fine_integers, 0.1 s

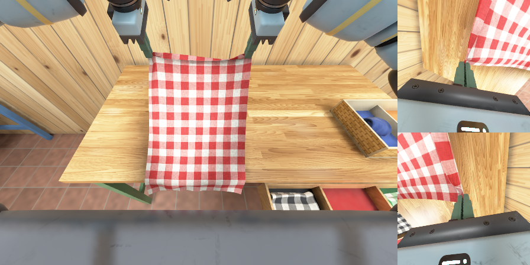R 625 -148 1063, 34 0 -94, 94 0 34, 2. L 623 150 1065, 34 0 -94, -94 0 -34, 2. Base. Head 0 55. Camera 205 0 1249, 57 0 -82, 0 -100 0
62459,-14802,106325,20339,20312,3563,180,62297,14958,106482,-20340,20319,-3539,172,0,0,0,12,9602

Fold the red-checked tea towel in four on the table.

62228,-14796,106464,20327,20296,3571,0,62067,14989,106609,-20329,20306,-3554,0,297,-13,0,11,9600
